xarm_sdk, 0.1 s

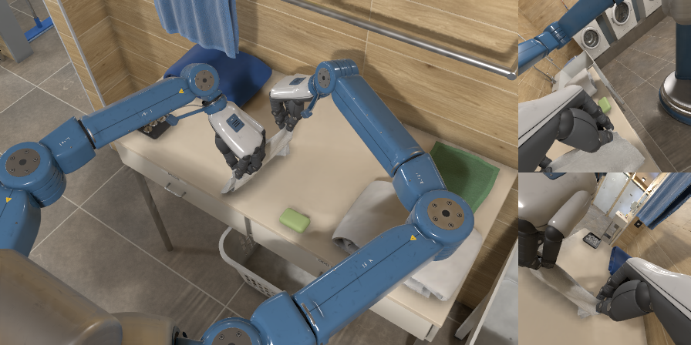R 775 -485 1014, 5 5 -100, 75 66 7, 0, tips 22 58 178, 31 77 179, 6 73 178, -18 70 173, -39 73 155. L 636 -324 1013, 3 4 -100, 73 68 5, 0, tips 20 -55 177, 31 -72 179, 5 -72 178, -18 -70 173, -39 -73 155. Camera -199 -312 2051, 62 -5 -79, -16 -98 -7
right.set_servo_cartesian([775.2, -485.2, 1014.3, 176.0, 0.0, 131.2])
right.set_gripper_position(0)
right.move_thumb(21.6, 57.8, 177.7)
right.move_index(30.6, 76.6, 179.2)
right.move_middle(5.8, 73.0, 178.3)
right.move_ring(-18.0, 70.3, 172.6)
right.move_little(-39.5, 73.3, 154.9)
left.set_servo_cartesian([636.1, -324.1, 1013.5, 177.1, -0.3, 132.8])
left.set_gripper_position(0)
left.move_thumb(19.7, -54.9, 177.0)
left.move_index(30.8, -72.3, 178.7)
left.move_middle(5.0, -71.9, 177.9)
left.move_ring(-17.7, -70.3, 172.8)
left.move_little(-39.0, -73.2, 155.4)

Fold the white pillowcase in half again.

right.set_servo_cartesian([789.7, -472.9, 1039.1, 175.5, -0.2, 131.9])
right.move_thumb(24.4, 91.0, 164.1)
right.move_index(28.4, 57.3, 171.3)
right.move_middle(6.4, 64.6, 174.3)
right.move_ring(-18.0, 70.9, 172.6)
right.move_little(-39.4, 73.3, 154.9)
left.set_servo_cartesian([647.4, -314.6, 1039.1, 176.7, -0.4, 133.4])
left.move_thumb(24.2, -85.7, 165.1)
left.move_index(28.2, -54.2, 171.3)
left.move_middle(6.0, -63.9, 173.8)
left.move_ring(-17.7, -70.6, 172.7)
